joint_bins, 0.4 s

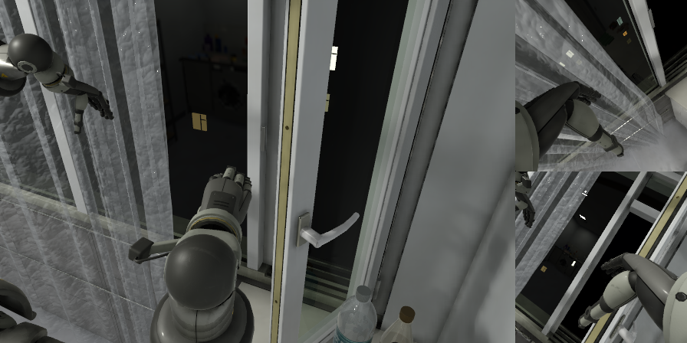R joints 38 64 51 107 93 -102 7, 315 -474 1521, 61 33 -72, 73 11 67, 81, tips 13 -10 103, 18 89 104, 3 89 105, -11 90 102, -24 88 86. L joints 130 13 -85 79 -88 96 -114, 496 -41 1519, 0 0 -100, -100 0 0, 81, tips 13 10 103, 18 -89 104, 3 -89 105, -11 -90 102, -24 -88 86. Torso joints 381. Camera -76 -704 1849, 80 33 -50, 39 -92 2

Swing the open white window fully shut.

125 87 163 99 106 146 68 255 128 128 128 128 128 128 128 128 128 128 128 128 128 128 128 128 128 128 128 128 128 128 255 128 128 128 128 128 128 128 128 128 128 128 128 128 128 128 128
